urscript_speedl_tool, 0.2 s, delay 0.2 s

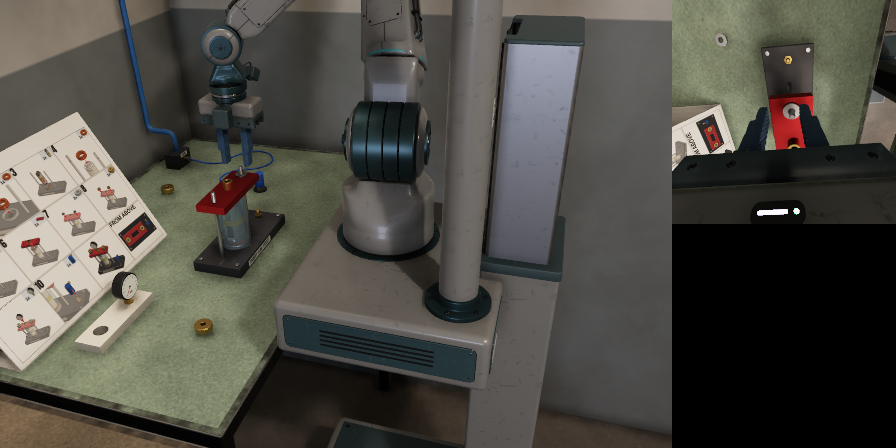R -216 495 1116, -1 100 0, 95 1 -32, 35. Base. Camera 671, -2 50 86, 100 5 0

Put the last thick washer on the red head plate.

speedl(in_tool([0.140, -0.187, 0.102, 0.00, 0.00, 0.00]), a=5)
rq_move(157)
set_base([0.000, 0.000, 0.00])
